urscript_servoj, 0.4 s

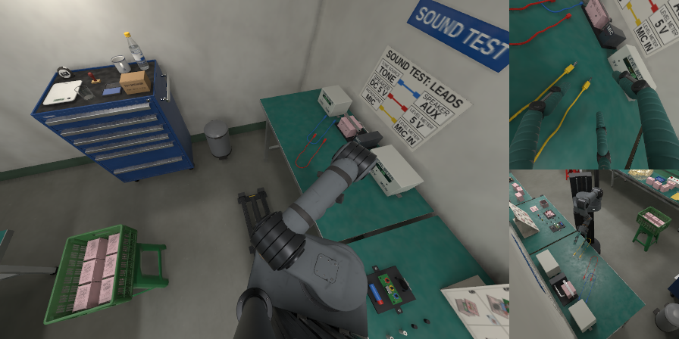R joints -77 110 73 133 32 -104 122, 490 -98 85, 74 -46 -50, 42 -26 87, 96. Torso joints 828. Base. Camera 6 187 847, 51 14 -85, 26 -97 0
servoj([-1.3521, 1.9266, 1.2732, 2.3277, 0.5582, -1.8225, 2.1364])
rq_move(64)
set_torso([0.828])
set_base([0.000, 0.000, 0.0000])

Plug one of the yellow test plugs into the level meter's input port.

servoj([-1.3266, 1.9011, 1.3628, 2.2262, 0.5527, -1.8079, 2.1299])
rq_move(180)
set_base([0.000, 0.000, 0.0001])
